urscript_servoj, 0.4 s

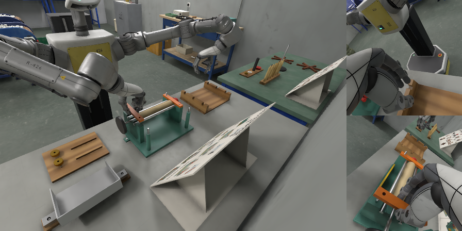R joints 115 54 -116 92 -20 46 115, 586 -35 145, -4 0 -100, 2 100 0, 15, tips 16 34 134, 25 65 136, 7 66 135, -12 46 60. L joints 88 81 -69 81 140 -115 -101, 539 443 180, 0 0 -100, 71 70 0, 24, tips 15 -30 134, 25 -71 136, 6 -71 135, -12 -72 131. Torso joints 580. Base. Camera 1074 -296 554, -55 56 -62, 67 74 7
servoj([2.0088, 0.9491, -2.0316, 1.6037, -0.3508, 0.8004, 2.0016]) # right
rq_move(218) # right
set_thumb([0.016, 0.034, 0.134]) # right
set_index([0.025, 0.065, 0.136]) # right
set_middle([0.007, 0.066, 0.135]) # right
set_ring([-0.012, 0.046, 0.060]) # right
servoj([1.5361, 1.4185, -1.1963, 1.4205, 2.4483, -2.0080, -1.7663]) # left
rq_move(195) # left
set_thumb([0.015, -0.030, 0.134]) # left
set_index([0.025, -0.071, 0.136]) # left
set_middle([0.006, -0.071, 0.135]) # left
set_ring([-0.012, -0.072, 0.131]) # left
set_torso([0.580])
set_base([0.000, 0.000, 0.0000])

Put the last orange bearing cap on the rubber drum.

servoj([1.9932, 0.9555, -2.0311, 1.6211, -0.3597, 0.7758, 1.9930]) # right
rq_move(254) # right
set_thumb([0.016, 0.050, 0.129]) # right
set_index([0.024, 0.056, 0.133]) # right
set_middle([0.006, 0.059, 0.132]) # right
set_index([0.025, -0.071, 0.135]) # left
set_middle([0.006, -0.072, 0.135]) # left
set_base([0.000, 0.000, -0.0004])
